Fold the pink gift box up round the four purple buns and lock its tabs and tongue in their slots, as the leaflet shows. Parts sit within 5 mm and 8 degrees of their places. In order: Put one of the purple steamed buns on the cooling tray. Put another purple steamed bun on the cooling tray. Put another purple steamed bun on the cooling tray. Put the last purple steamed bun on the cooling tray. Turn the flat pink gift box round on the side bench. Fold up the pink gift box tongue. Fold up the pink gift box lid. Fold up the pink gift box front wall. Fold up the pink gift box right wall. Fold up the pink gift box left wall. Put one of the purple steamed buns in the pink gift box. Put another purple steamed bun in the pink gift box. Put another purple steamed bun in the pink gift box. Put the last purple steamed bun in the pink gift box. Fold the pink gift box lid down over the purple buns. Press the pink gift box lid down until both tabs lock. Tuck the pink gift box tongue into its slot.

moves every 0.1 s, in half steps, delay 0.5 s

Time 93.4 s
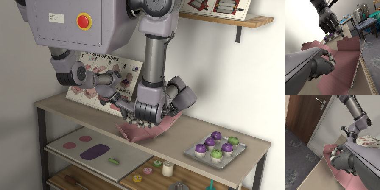C521 R514671586486599507414485548000t533578594i526610622m505540564r489538558l473536555e506610506 L490682618517598496404517521000t533422595i526390621m505460563r489462558l473464555e432602563

hold
hold
hold
R493520522502484501500 L463502524500500503500
R484540546500468503500 L428506550501500506500
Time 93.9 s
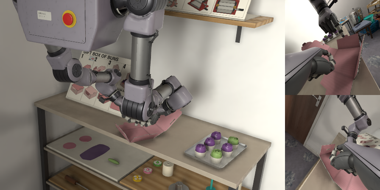C521 R511671588487599508416485553000t533578594i526610622m505540564r489538558l473536555e498610508 L489683621517598495405518527000t533422595i526390621m505460563r489462558l473464555e428602570

R479546562502462504500 L411504565503500505500
R481540554503464502500 L416504558502500504500
R489524527500478500500 L415506550501500506500
R495508509 L419504548501500506500
R498502499500500500500 L449502526
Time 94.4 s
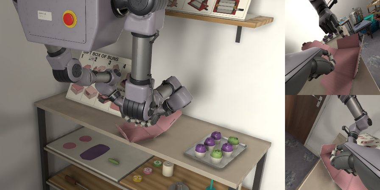C521 R511673589486599507414484549000t533578594i526610622m505540564r489538558l473536555e499609512 L486683623516599495405517527000t533422595i526390621m505460563r489462558l473464555e427602571

L484500508500500503500
hold
hold
hold
hold
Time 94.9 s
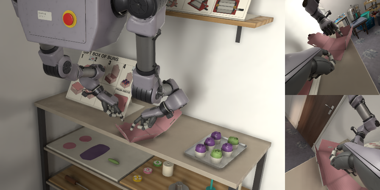C521 R507681600483598504405482527000t533578594i526610622m505540564r489538558l473536555e505603532 L463684639511599497404511527000t533422595i526390621m505460563r489462558l473464555e414601583

hold
hold
R498498499 L501502498
hold
hold
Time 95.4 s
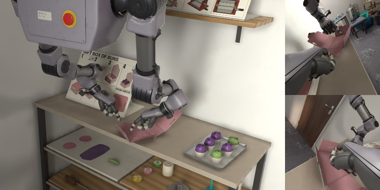C521 R507681600483598505405482527000t533578594i526610622m505540564r489538558l473536555e505603532 L461684640510599497404510527000t533422595i526390621m505460563r489462558l473464555e414601583

hold
R499522502 L502520501
R497542500 L501536498
R499544502 L501524498
R500540500 L501508498
R500524500 L505502491
